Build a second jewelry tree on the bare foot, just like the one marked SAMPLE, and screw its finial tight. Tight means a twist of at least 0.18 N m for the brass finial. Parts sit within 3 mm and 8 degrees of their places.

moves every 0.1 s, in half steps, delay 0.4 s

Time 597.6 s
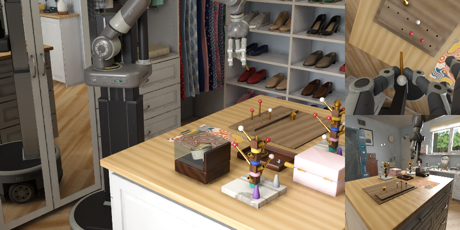C520 R581627802516598511466516407002t500484676i530594676m500510678r470595676e477547827

B539499452
R496500494 B547498441
R496498494 B553497435
R496498496 B558496429
B562496425
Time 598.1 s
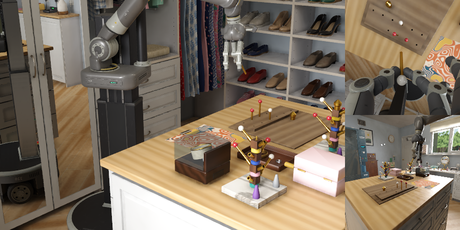C520 R568627769516598509455515412002t500484676i530594676m500510678r470595676e470547810

B564496425
B564495424
B562495425
B558496432
B553496439
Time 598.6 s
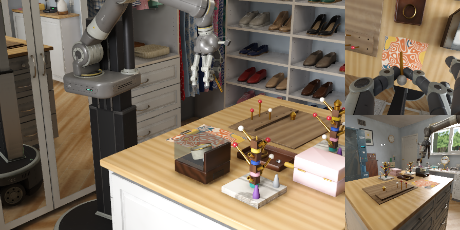C520 R525627701518598504433516428002t500484676i530594676m500510678r470595676e443547768

B546497446
R502498504 B538498457
Rt500505498m500490496 B528498469
R506498506t500503499i500504499m500493497r500503498 B518499479
Ri500508497r500507497 B508499492
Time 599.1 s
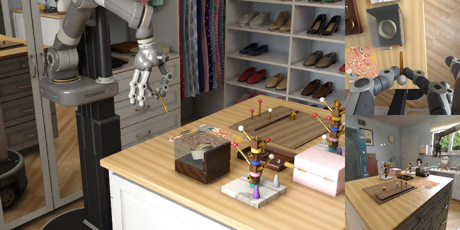C520 R473627653519598500417516446002t500484676i530594676m500510678r470595676e408547737

R508500504i500509496r500508496 B504499502
R506500504t500504499i500507496r500508496 B506499508
Ri500505497r500505497 B512499515
Ri500504498 B518499522
R498500500 B523500529
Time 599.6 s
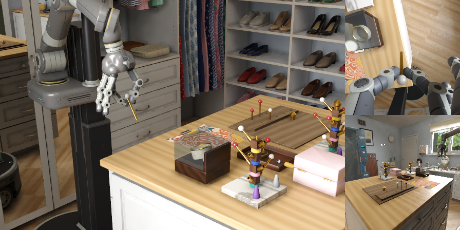C520 R461627645519598499415516450003t500483676i530601673m500510678r470601674e397547730

B528500537
Rr500501499 B533501542
R498498500 B537501548
B542502553
B547502559
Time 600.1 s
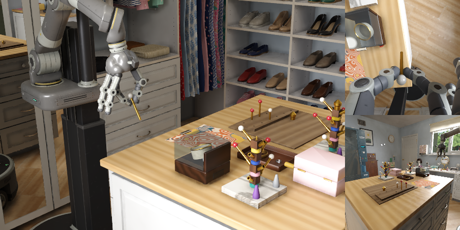C520 R465627646519598500420516442003t500483676i530607670m500510678r470606671e394547725

R502500500 B551503563
B554504568
B558504571
B561504572
R498500498 B564505576
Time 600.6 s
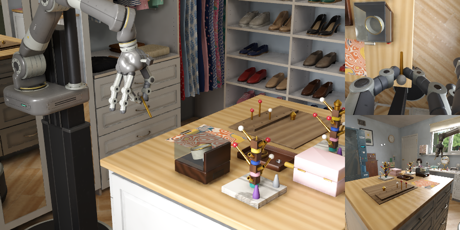C520 R473627651519598504432516429003t500483676i530607670m500510678r470606670e388547715

B566506579
B568506580
B569506579
B570506581
B571506581
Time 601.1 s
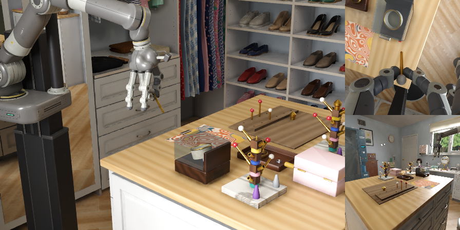C520 R484627662517598509455516412003t500483676i530607670m500510678r470607670e384547699

B572506582
B571506581
B571506581
B570506580
B568506578
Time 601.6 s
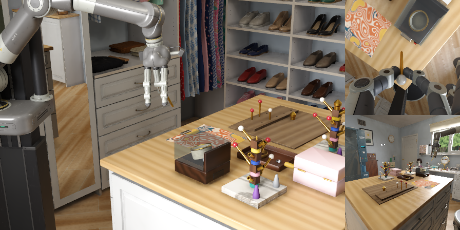C520 R492627675513598514485516402003t500483676i530607670m500510678r470607670e385547679

B566506575
B564505573
B562505569
B559505567
B556505564
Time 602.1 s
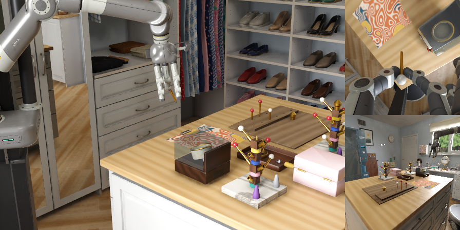C520 R494627691508598517516516403003t500483676i530607670m500510678r470607670e392547661

B552504558
B549504553
B545503548
R500500500 B540503542
B535502536
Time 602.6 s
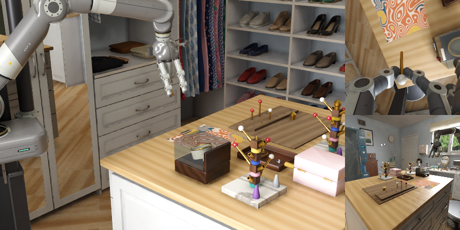C520 R493627704503598519541516410003t500483676i530607670m500510678r470607670e402547648

B530502530
R500498498 B525501524
B520501517
R500498496 B515501513
R500500498 B510501509
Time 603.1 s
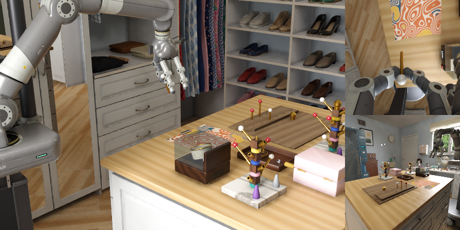C520 R490627713500598519557516420003t500483676i530607670m500510678r470607670e411547641

B505501504
B505501503
B511501507
B522501512
B532501514
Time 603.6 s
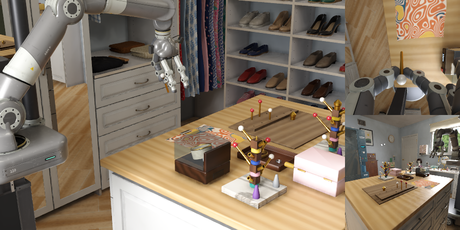C520 R491627712499598519560516422003t500483676i530607670m500510678r470607670e414547638

B542501515
B550501519
B556501523
R500500500 B560501526
B564501528
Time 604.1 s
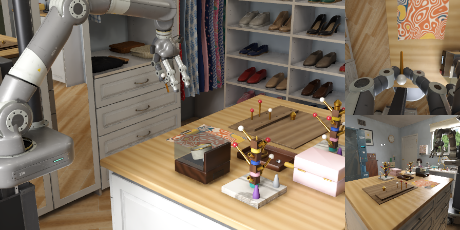C520 R494627711498598519566515427003t500483676i530607670m500510678r470607670e422547633

B566501530
B565500531
B563500531
B559500531
B552500529
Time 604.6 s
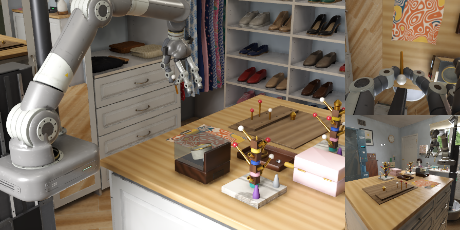C520 R504627705495598518574516435003t500483676i530607670m500510678r470607670e444547618

B545500525
B537500521
B528499517
R498498500 B517499511
B507499507
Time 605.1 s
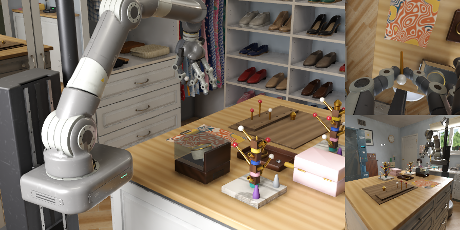C520 R516627700493598518581516444003t500483676i530607670m500510678r470607670e465547606

hold
hold
R502500498
hold
hold
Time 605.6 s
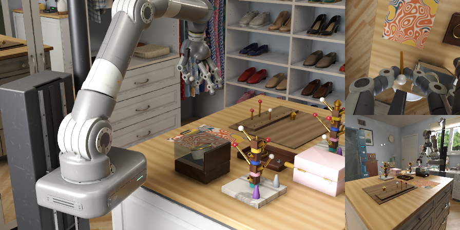C520 R518627699493598518583516446003t500483676i530607670m500510678r470607670e471547604

hold
R504492486502504500500 B500500500
R508484470504508500500
R514480446506512502500
R520484424508516504500m500494498r500501500
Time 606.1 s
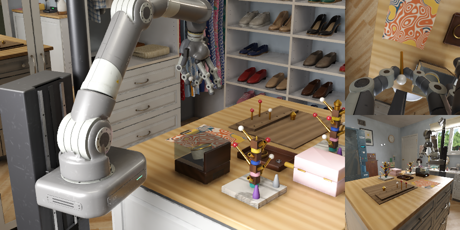C520 R518627699493598518583516446003t500483676i530607670m500510678r470607670e471547604

R525494410512522504500
R527502402514526504500
R527510398514526504500
R529518400512526504500t500505498i500498501m500491497r500497501
R529524402512528504500i500497502m500493497r500497502
